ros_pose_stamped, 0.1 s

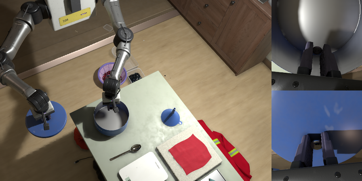R 619 -422 957, 0 0 -100, 0 -100 0, 20. L 677 -81 831, 18 -9 -98, -43 -90 0, 17. Base. Camera 1282 -455 2227, -39 34 -86, 53 84 9
right_pose: {position: {x: 0.6191, y: -0.4224, z: 0.9572}, orientation: {x: 1.000, y: 0.000, z: -0.001, w: 0.000}}
right_gripper: {position: 0.0201}
left_pose: {position: {x: 0.6771, y: -0.0807, z: 0.8313}, orientation: {x: 0.970, y: -0.222, z: 0.099, w: 0.023}}
left_gripper: {position: 0.0171}
base: {forward: 0.0000, left: 0.0000, turn_left: 0.000}

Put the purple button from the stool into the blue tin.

right_pose: {position: {x: 0.6192, y: -0.4226, z: 0.9577}, orientation: {x: 1.000, y: 0.000, z: -0.002, w: 0.000}}
right_gripper: {position: 0.0000}
left_pose: {position: {x: 0.6770, y: -0.0807, z: 0.8253}, orientation: {x: 0.970, y: -0.222, z: 0.100, w: 0.023}}
left_gripper: {position: 0.0122}
